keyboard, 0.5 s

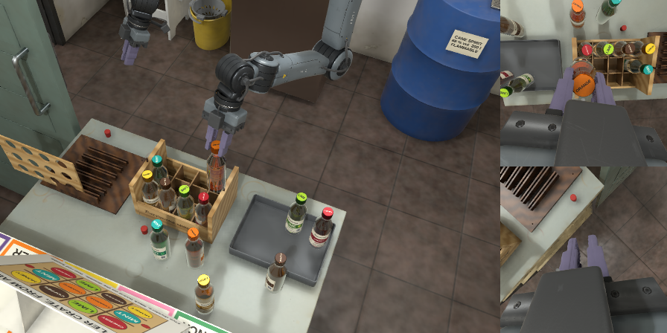R -329 1009 1167, -34 92 -21, -52 0 85, 15. L -28 913 741, -18 94 -28, -83 1 56, 29. Base. Camera 2134, 5 80 60, 100 -6 0

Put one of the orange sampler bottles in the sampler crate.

L> a97 r7 w55 e16 x11
